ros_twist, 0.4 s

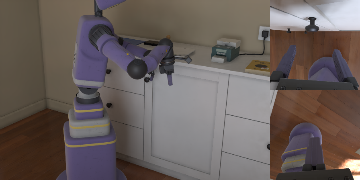R 365 -225 818, 15 -4 -99, -14 -99 2, 0. L 376 242 707, 8 58 -81, 57 -70 -44, 68. Camera -153 -1751 1366, 21 92 -34, 98 -22 1

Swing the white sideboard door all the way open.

right_twist: {linear: {x: 0.003, y: -0.001, z: 0.001}, angular: {x: 0.00, y: 0.00, z: 0.00}}
right_gripper: {position: 0.000}
left_twist: {linear: {x: 0.033, y: 0.116, z: -0.099}, angular: {x: 0.15, y: -0.07, z: 0.15}}
left_gripper: {position: 0.068}
